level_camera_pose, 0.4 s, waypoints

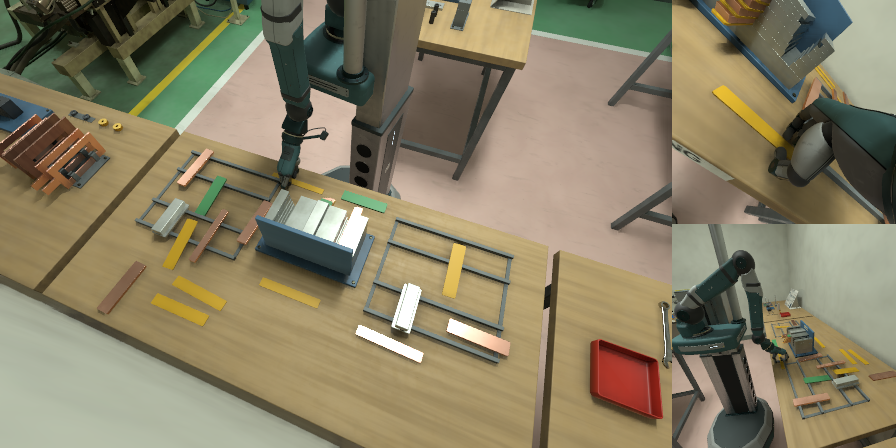R -151 846 646, -5 100 1, -40 -1 -91, 7, tips 17 31 106, 18 62 107, 6 44 72. Base. Camera 842, -1 87 50, 100 1 0
R462712411495600501460499409007t500500500i500500500m500500500 B500500500

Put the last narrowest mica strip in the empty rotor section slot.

R462699411496600501460499409000t501504498i501495499m500500496
